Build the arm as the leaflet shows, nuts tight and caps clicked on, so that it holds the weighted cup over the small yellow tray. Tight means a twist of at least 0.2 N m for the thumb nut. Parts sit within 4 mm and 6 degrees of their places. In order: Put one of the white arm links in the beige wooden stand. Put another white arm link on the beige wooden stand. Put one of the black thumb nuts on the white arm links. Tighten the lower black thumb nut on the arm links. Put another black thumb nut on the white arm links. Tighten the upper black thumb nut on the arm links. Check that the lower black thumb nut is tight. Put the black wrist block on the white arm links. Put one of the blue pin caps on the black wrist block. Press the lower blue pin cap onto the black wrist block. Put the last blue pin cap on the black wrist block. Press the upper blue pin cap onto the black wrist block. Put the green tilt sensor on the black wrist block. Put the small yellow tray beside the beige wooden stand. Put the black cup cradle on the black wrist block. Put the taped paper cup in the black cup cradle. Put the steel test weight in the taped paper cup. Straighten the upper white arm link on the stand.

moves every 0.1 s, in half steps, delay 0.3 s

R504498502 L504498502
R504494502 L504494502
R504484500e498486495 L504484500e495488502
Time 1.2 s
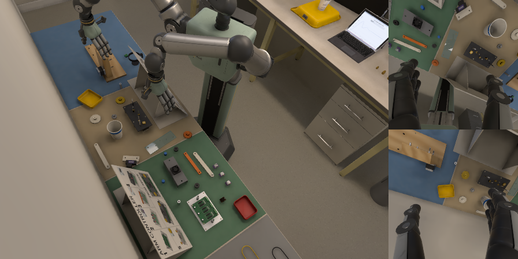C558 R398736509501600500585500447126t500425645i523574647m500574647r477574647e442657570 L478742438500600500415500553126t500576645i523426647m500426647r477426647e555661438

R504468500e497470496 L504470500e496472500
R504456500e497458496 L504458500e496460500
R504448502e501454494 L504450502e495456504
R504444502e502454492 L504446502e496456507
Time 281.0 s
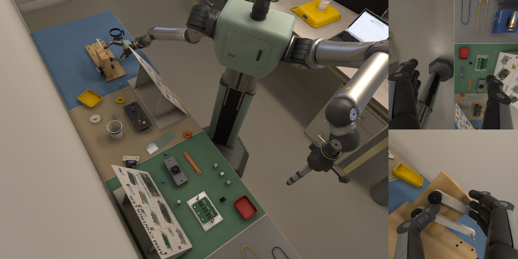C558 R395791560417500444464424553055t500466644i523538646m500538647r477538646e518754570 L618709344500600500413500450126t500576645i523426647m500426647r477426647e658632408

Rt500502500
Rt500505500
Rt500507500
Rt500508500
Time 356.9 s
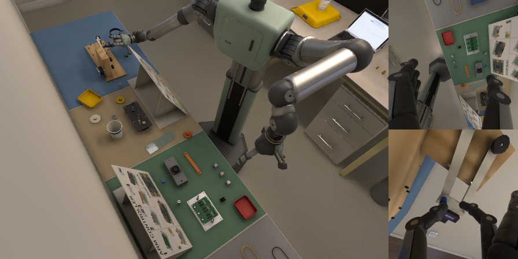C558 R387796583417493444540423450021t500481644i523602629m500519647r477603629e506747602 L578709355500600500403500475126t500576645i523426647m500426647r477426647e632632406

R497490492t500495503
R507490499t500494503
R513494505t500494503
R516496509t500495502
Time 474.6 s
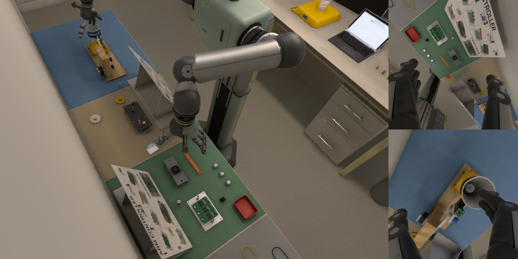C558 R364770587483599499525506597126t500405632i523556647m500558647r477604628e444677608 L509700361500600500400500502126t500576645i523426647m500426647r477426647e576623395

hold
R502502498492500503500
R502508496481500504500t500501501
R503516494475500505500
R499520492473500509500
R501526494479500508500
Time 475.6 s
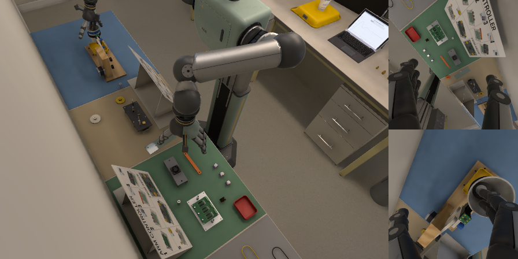C558 R363777585478595478524527593126t500406633i523557647m500558647r477604628e448680613 L509700361500600500400500502126t500576645i523426647m500426647r477426647e576623395

R504530500
R504528500498500502500
R504526500
R504522500
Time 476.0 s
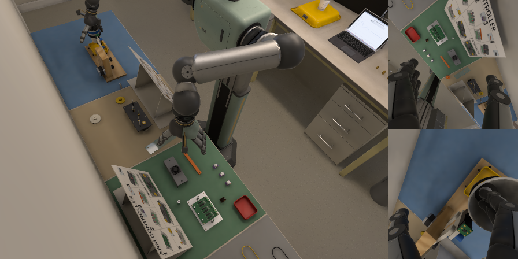C558 R363784584478594475524530592126t500407634i523557647m500558647r477604628e447681612 L508700361500600500400500502126t500576645i523426647m500426647r477426647e576623395

R502514498
R502504498
hold
hold
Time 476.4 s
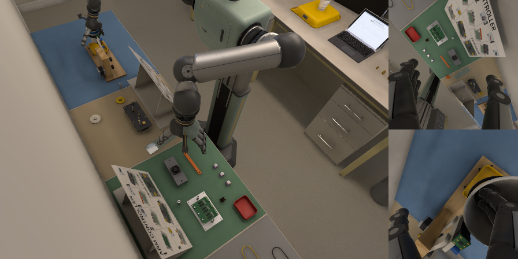C558 R363790584477594474524531592126t500407634i523557647m500558647r477604628e446683610 L509700361500600500400500502126t500576645i523426647m500426647r477426647e576623395

R504498500
R504498500504500500500
R504500500506500499500
R504500500506500499500
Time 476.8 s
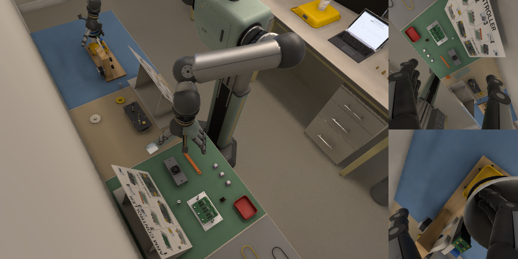C558 R363791584477594474524531592126t500407634i523557647m500558647r477604628e446683610 L509700361500600500400500502126t500576645i523426647m500426647r477426647e576623395

R504500502506500499500
R504500500506500499500
R504500500506500499500
R504498500506500499500
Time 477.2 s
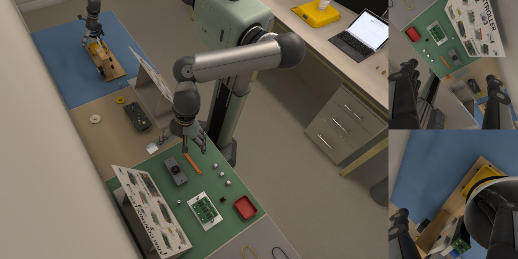C558 R363791585478595478524528593126t500407634i523557647m500558647r477604628e445683609 L509700361500600500400500502126t500576645i523426647m500426647r477426647e576623395

R504498500504500498500m500500499
R504498500
R504498500502500500500
hold
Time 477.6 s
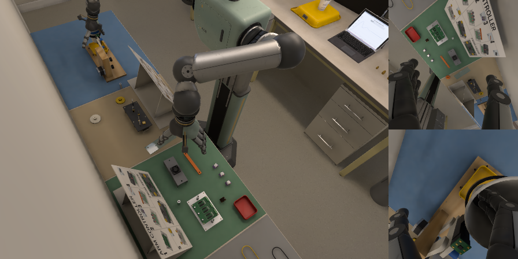C558 R364792585479596482525523594126t500407634i523557647m500558647r477604628e444683608 L509700361500600500400500502126t500576645i523426647m500426647r477426647e576623395

Rm500500501
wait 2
R502488498496500502500
R502480496492500501500
R502470498494500501500
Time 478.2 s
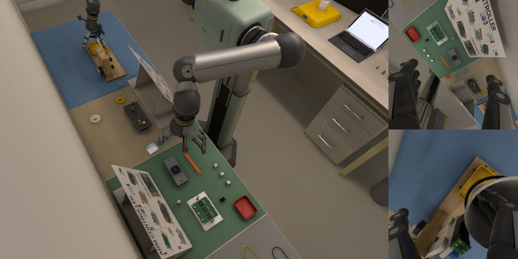C558 R364792585479596483525521594126t500407634i523557647m500558647r477604628e444683608 L509700361500600500400500502126t500576645i523426647m500426647r477426647e576623395

R502462500
R502458500
R504458500
R504460498
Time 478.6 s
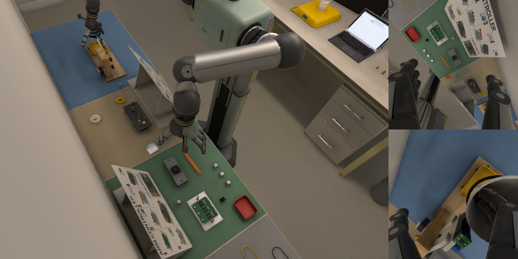C558 R363789585479596480524525594126t500407634i523557647m500557647r477604628e445682610 L509700361500600500400500502126t500576645i523426647m500426647r477426647e576623395

R502460500
R502460500504500498500
R504462502511500495500
R506466503519500494500
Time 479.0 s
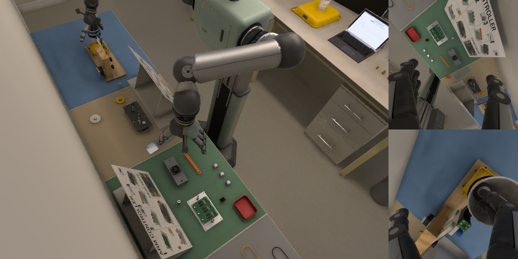C558 R363780585478596480524525594126t500407634i523557647m500557647r477604628e448681612 L509700361500600500400500502126t500576645i523426647m500426647r477426647e576623395

R504470504523500495500
R504476504519500494500
R504482502515500496500
hold
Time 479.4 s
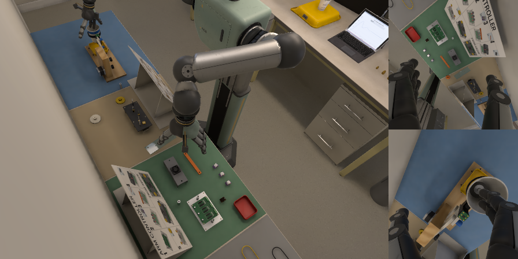C558 R364773586481597487525518595126t500407634i523557647m500557647r477604628e447679611 L509700361500600500400500502126t500576645i523426647m500426647r477426647e576623395

R504494500
hold
hold
Ri500501500
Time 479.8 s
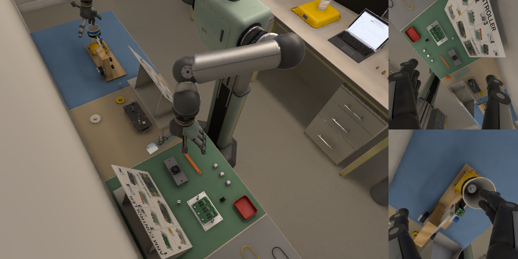C558 R363769586483599498525507597126t500407634i523557647m500557647r477604628e444677608 L509700361500600500400500502126t500576645i523426647m500426647r477426647e576623395

Rt500502502i500508499m500503500
Rt500508506i500518497m500508501
Rt500514509i500530492m500513500r500499501
R504498500t500516510i500535485m500513500
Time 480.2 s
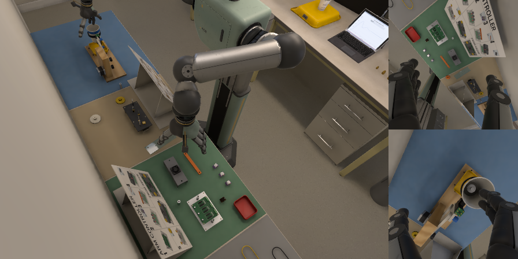C558 R364769587484599498525507597126t500407634i523557647m500557647r477604628e444677608 L509700361500600500400500502126t500576645i523426647m500426647r477426647e576623395

Ri500528485m500509499
Ri500517489
hold
hold
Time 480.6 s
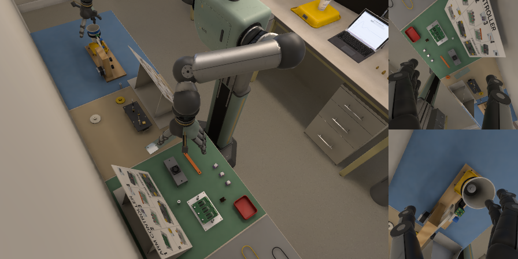C558 R364769587484599498525507597126t500419642i523591637m500572647r477603629e444677608 L509700361500600500400500502126t500576645i523426647m500426647r477426647e576623395

R516488480498522496500t500503500m500498500
R531480461495544491500t500506500m500495500
R542486451491560489500t500509500m500492500
R552502450490570485500t500510500m500490500
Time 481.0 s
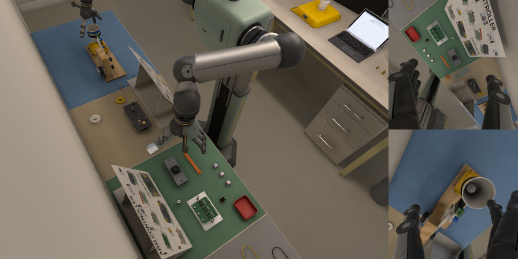C558 R364769587484599498527507596126t500424645i523603629m500574647r477603629e444677608 L509700361500600500400500502126t500576645i523426647m500426647r477426647e576623395

R560524453496568481500t500510500m500490500
R563540463502558480500t500509500m500489500
R543542479503536488500t500507500m500489500
R517534492500514496500t500506500m500489500e491500487
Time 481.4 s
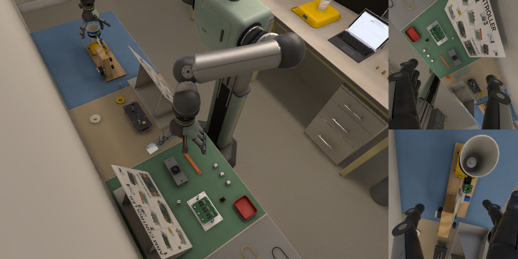C558 R373768576493600498568507573112t500434645i523603629m500564647r477603629e444677608 L509700361500600500400500502126t500576645i523426647m500426647r477426647e576623395

R504518500t500506499m500489499
Rt500507499m500489499
Rt500507500m500489500
Rt500508500m500489501
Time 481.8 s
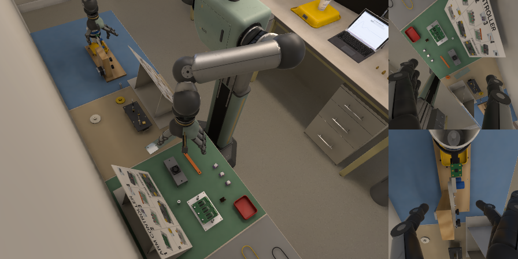C558 R380777572500600500583500556091t500442646i523603629m500551647r477603629e442678605 L509700361500600500400500502126t500576645i523426647m500426647r477426647e576623395

Rt500509500m500488500
Rt500509500m500488500
Rt500509500m500488500
Rt500509500m500488500
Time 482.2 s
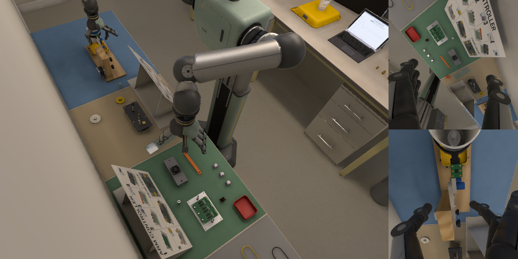C558 R380777572500600500583500556070t500450645i523603629m500538647r477603629e441678605 L509700361500600500400500502126t500576645i523426647m500426647r477426647e576623395

Rt500509500m500493500
Rt500510500m500495500
Rt500511500m500496500
Rt500512500
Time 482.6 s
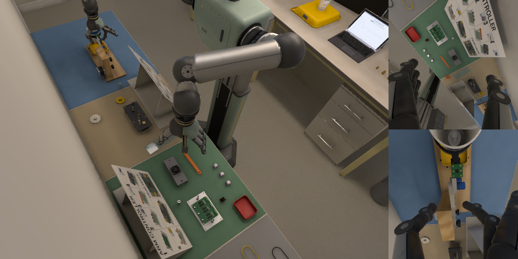C558 R380777572500600500583500556050t500458645i523603629m500526647r477603629e441678605 L509700361500600500400500502126t500576645i523426647m500426647r477426647e576623395

Rt500513500
Rt500504499m500494498r500499501
Rt500510497i500497502m500483494r500495504
R504500500t500503499i500500499m500501500r500500501
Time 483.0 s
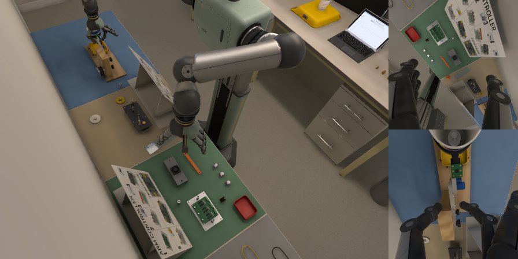C558 R380777572500600500583500556031t500471645i523603629m500520647r477603629e441678605 L509700361500600500400500502126t500576645i523426647m500426647r477426647e576623395

R504508500t500503499i500500499m500500501
R504518500t500501501i500502498m500509503
R504530500i500501500
R502536500498500500500i500500501r500501499
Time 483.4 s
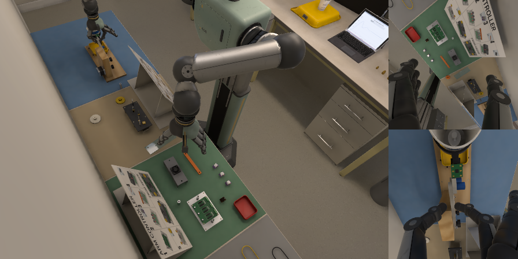C558 R380778572500600500583500556016t500479644i523601630m500512644r477600631e441678605 L509700361500600500400500502126t500576645i523426647m500426647r477426647e576623395

R502534498i500500501
R504528500500500500500
R504522500
R504516498i500501499
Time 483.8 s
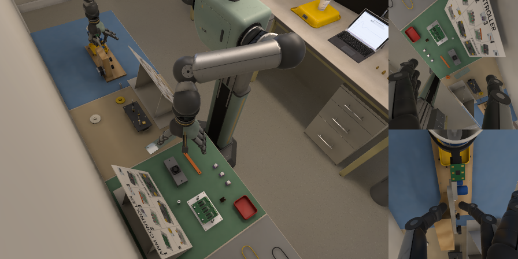C558 R380785572500600499583500556021t500479645i523603629m500518646r477602629e440680603 L509700361500600500400500502126t500576645i523426647m500426647r477426647e576623395

Ri500502498
hold
hold
Rt500502500i500502498m500498500
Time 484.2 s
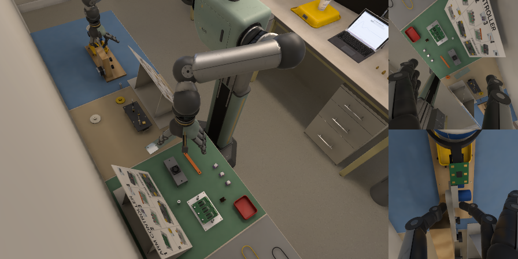C558 R381790572501600499583500556021t500479645i523601631m500518646r477602629e439682601 L509700361500600500400500502126t500576645i523426647m500426647r477426647e576623395

Rt500505500m500495500
hold
Rt500505500m500495500
Rt500505500m500495500
Rt500505500m500495500
Rt500505500m500495500
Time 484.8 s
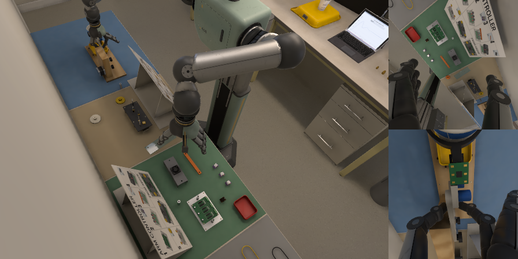C558 R380790572500600499583500556015t500483645i523600631m500515647r477603629e439682601 L509700361500600500400500502126t500576645i523426647m500426647r477426647e576623395

Rt500499500m500495500
Rt500499500m500495500
Rt500503499i500502498m500496499
Rt500513495i500500499m500486492r500496503
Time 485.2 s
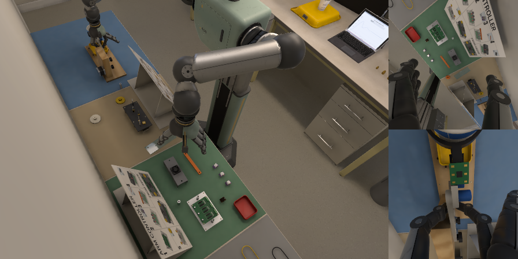C558 R380790572500600499583500556005t500487645i523600631m500510647r477603629e439682601 L509700361500600500400500502126t500576645i523426647m500426647r477426647e576623395

Rt500521490i500497502m500475484r500494505
Rt500525486i500495504m500469478r500494505
Rt500523487i500495504m500472480r500494505
R506492501i500496503m500473481r500494505
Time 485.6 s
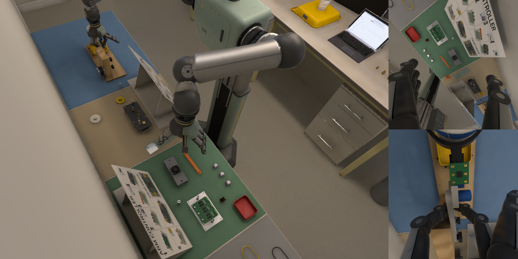C558 R380790572500600499583500556000t500488645i523599632m500504645r477602630e439682601 L509700361500600500400500502126t500576645i523426647m500426647r477426647e576623395

Rt500522488r500493505
R506490501i500498501r500493504
R506488501i500498501r500493504
R506486501r500493504
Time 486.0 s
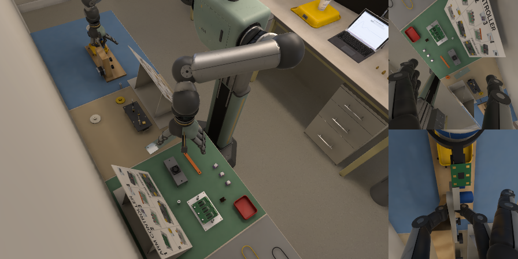C558 R380790572501600499583500556000t500491644i523592638m500500643r477595636e439682601 L508700361500600500400500502126t500576645i523426647m500426647r477426647e576623395

R506484501i500496502r500493504
R506480501i500495503r500493504
Ri500495503r500493503
R506478501t500523487i500496502m500473480
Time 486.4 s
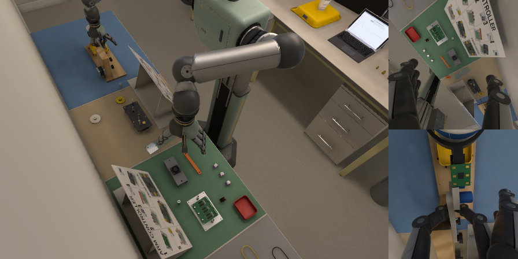C558 R380790572501600499583500556000t500491644i523589640m500500643r477587640e439682601 L508700361500600500400500502126t500576645i523426647m500426647r477426647e577623395

Rm500472480
Ri500498501
Ri500498501
hold
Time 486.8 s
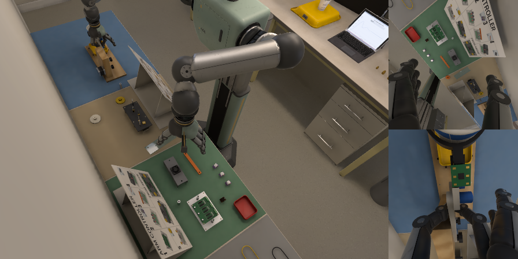C558 R380790572501600500583500556000t500491644i523584643m500500644r477578645e440681602 L508700361500600500400500502126t500576645i523426647m500426647r477426647e577623395

hold
R504488500t500517492m500480487
R504496500500500500500t500505498m500494497
R504498500t500499500i500501500m500500501
Rm500500499
Rt500499499i500503498m500501499r500503499
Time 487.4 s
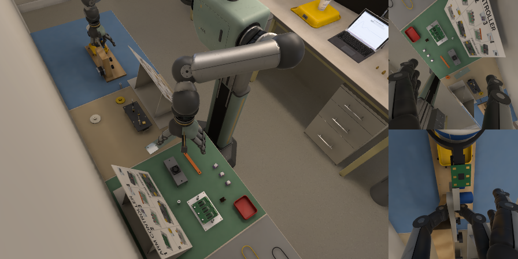C558 R380790572501600500583500556000t500492644i523581644m500499644r477577645e439681602 L508700361500600500400500502126t500576645i523426647m500426647r477426647e577623395

Rt500496499i500510494m500508500r500514493
Rt500493499i500511493m500512501r500517491
Rt500490500i500512492m500514502
Rt500492500i500510493m500511501r500513491
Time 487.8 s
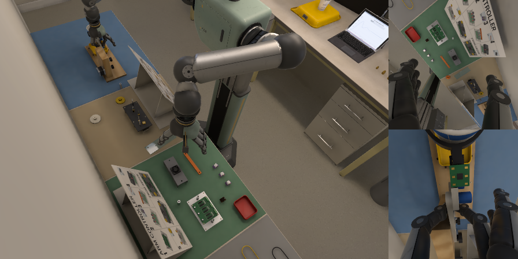C558 R380790572501600500583499556000t500488645i523582644m500502645r477578645e439682601 L509700361500600500400500502126t500576645i523426647m500426647r477426647e576623395

Rt500496501i500510492m500507501r500509493
Rt500502500m500498500r500508493
Rt500504500i500505496
Rt500505500r500502498
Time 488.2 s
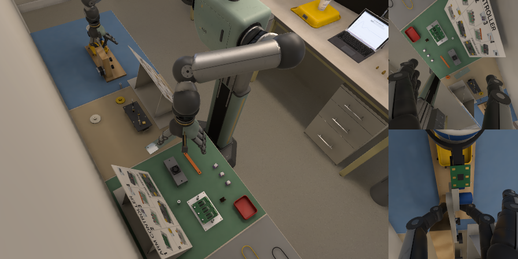C558 R380790572501600500583499556018t500480645i523595636m500516646r477595636e439682601 L509700361500600500400500502126t500576645i523426647m500426647r477426647e576623395

Rt500505500m500496500
Rt500504500m500496500
Rt500505500m500496500
Rt500505500m500496500
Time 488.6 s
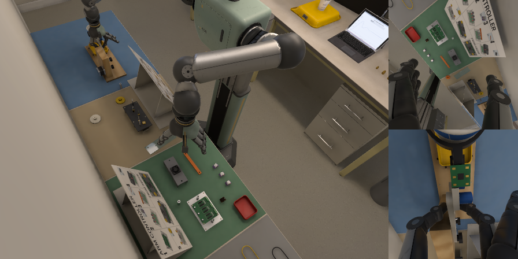C558 R380790572501600500583499556015t500482645i523603629m500514646r477602629e439682601 L509700361500600500400500502126t500576645i523426647m500426647r477426647e576623395

Rm500496500
Rt500505500m500496500
Rt500505500m500495500
Rt500502499m500497499
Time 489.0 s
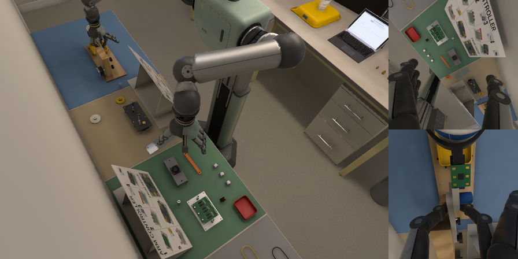C558 R380790572501600500583499557005t500487645i523602630m500510646r477603629e439682601 L509700361500600500400500502126t500576645i523426647m500426647r477426647e576623395

Rt500508496i500499501m500487494r500496503
Rt500516491i500496503m500476485r500494505
Rt500522487i500493506m500469478r500494505
Rt500517491i500493505m500477485r500494505
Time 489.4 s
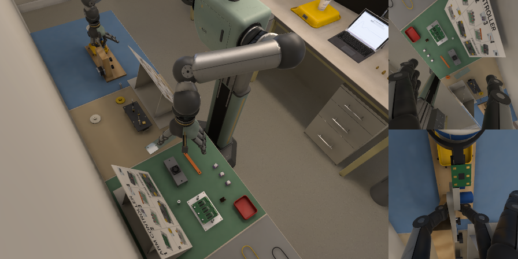C558 R380790572501600500583499557000t500490645i523602630m500506647r477603629e439682600 L509700361500600500400500502126t500576645i523426647m500426647r477426647e576623395

Rt500521488i500494505m500474481r500494505
Ri500493505r500493505
R504492500t500522488i500493504m500472481r500493504
R504490500r500493504
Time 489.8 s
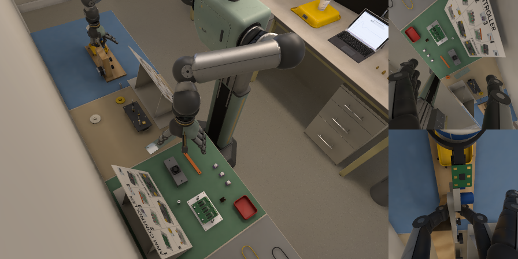C558 R380790572501600500582499557000t500492644i523596635m500501643r477596634e439682600 L508700361500600500400500502126t500576645i523426647m500426647r477426647e576623395

R504488500t500522487i500495503r500493504
R504486498i500493504r500493504
R506484499t500522487i500493504r500493504
Ri500496502r500494503
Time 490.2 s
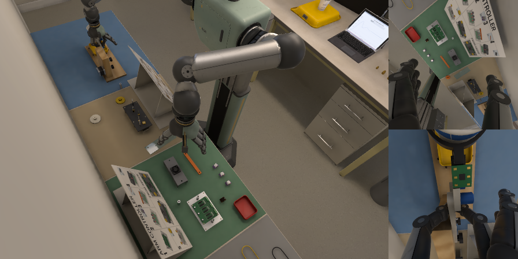C558 R380790572501600500582499557000t500492644i523587640m500501644r477588640e439682601 L509700361500600500400500502126t500576645i523426647m500426647r477426647e576623395

R504482498t500523487i500497501
Rm500473480r500497501
Ri500498501
Ri500498501
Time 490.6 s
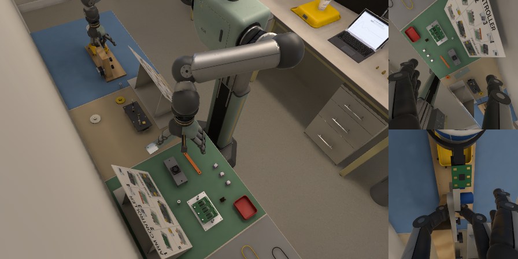C558 R380790572501600500582499557000t500492644i523581644m500500644r477581644e439682601 L508700361500600500400500502126t500576645i523426647m500426647r477426647e577623395

Rm500472480
hold
hold
hold
hold
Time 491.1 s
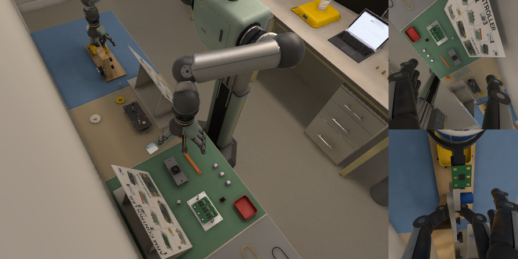C558 R380789572501600500582499557000t500492644i523578645m500500644r477577645e439682601 L508700361500600500400500502126t500576645i523426647m500426647r477426647e577623395

R506482501
hold
hold
hold
R504482498t500523486m500472479
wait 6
R504478498
hold
hold
R506478499
R506476499
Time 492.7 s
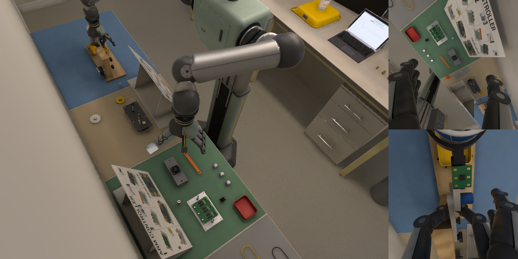C558 R380789572501600500582499557000t500493644i523578645m500500644r477577645e439681601 L508700361500600500400500502126t500576645i523426647m500426647r477426647e577623395

hold
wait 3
R504478498
hold
hold
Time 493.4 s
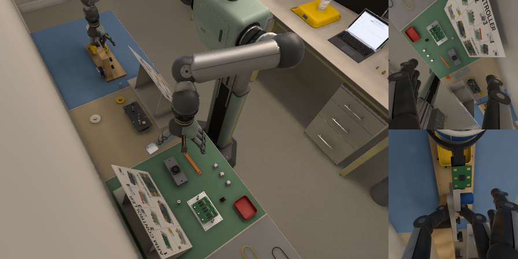C558 R380789572501600500582499557000t500492644i523578645m500500644r477577645e439681601 L508700361500600500400500502126t500576645i523426647m500426647r477426647e577623395

R504488500t500513494i500503499m500484491r500503499
R502496500500500500500t500501500i500504498m500500499r500505498
R502496500t500499500i500508496m500503501r500508496
R502498500t500495500i500513492m500507501r500514492
Rt500492499i500514492m500510501r500514492
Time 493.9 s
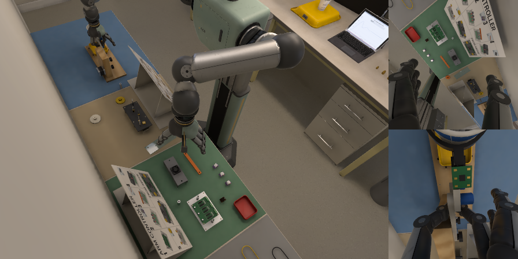C558 R380789572501600500582499557000t500492644i523579645m500500644r477578645e439681601 L508700361500600500400500502126t500576645i523426647m500426647r477426647e577623395

Rt500488499i500513491m500513501r500513491
Rt500489500i500511492m500513501r500510492
Rt500493500r500507494
Rt500498500i500505496r500505496
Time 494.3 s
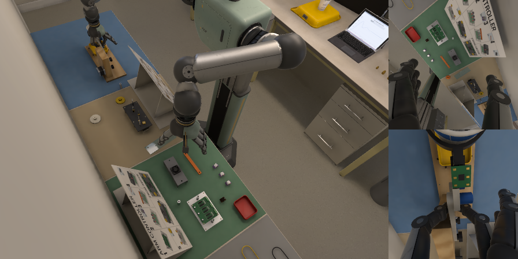C558 R380789572502600500582499557002t500487645i523591638m500507646r477591638e438682600 L509700361500600500400500502126t500576645i523426647m500426647r477426647e576623395

hold
Rr500501499
hold
R504492498t500503500m500496500
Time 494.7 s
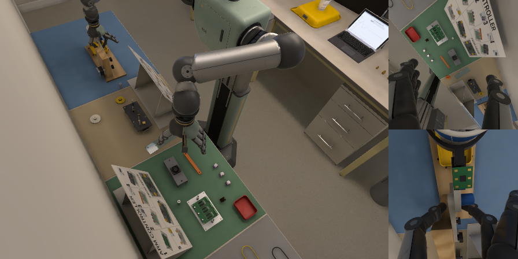C558 R380789572502600500582499557024t500478645i523601631m500519647r477601630e438682600 L509700361500600500400500502126t500576645i523426647m500426647r477426647e576623395

R506484499502500502500t500502500m500496499
R508472499504500504500t500510497i500498501m500484494r500501499
R508464499504500504500t500502500i500500499m500498500r500503497
R506462499t500503499i500501499m500496499
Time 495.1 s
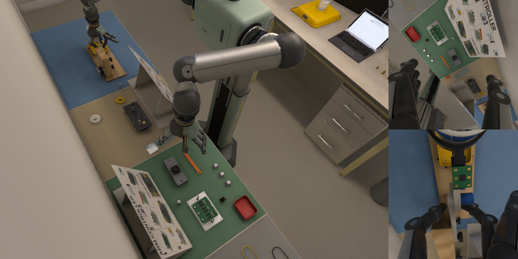C558 R380789572502600500582499557024t500478645i523602630m500520647r477600631e438682600 L509700361500600500400500502126t500576645i523426647m500426647r477426647e576623395

R504464498t500509497i500497503m500489496r500501499
R504470500t500514495i500495504m500480491r500497502
R502478500t500498501i500501499m500506502r500503498
R502486500t500494503r500506495
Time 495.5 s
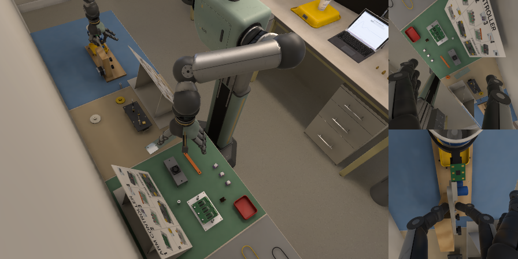C558 R380784572499600502582500557010t500483644i523601630m500511645r477599633e440680603 L509700361500600500400500502126t500576645i523426647m500426647r477426647e576623395

Rm500512505r500509492
Rr500504497
R504496498m500502501r500503497
hold
